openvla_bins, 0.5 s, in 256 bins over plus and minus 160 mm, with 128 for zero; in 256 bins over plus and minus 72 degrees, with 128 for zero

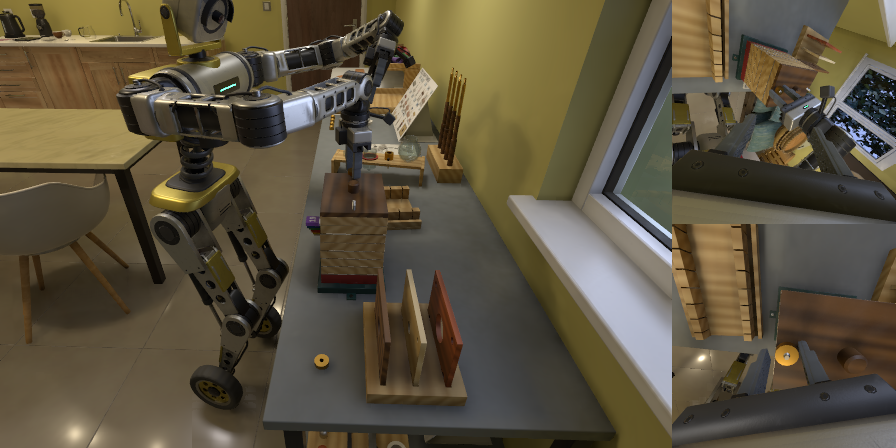R 44 -141 958, -1 83 56, 31 53 -79, 40. L 100 -358 991, -25 95 -21, 13 -18 -97, 75. Base. Camera 653, 0 -84 -55

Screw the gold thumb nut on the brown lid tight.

129 128 128 128 127 127 0 128 128 128 128 128 128 175 128 128 128
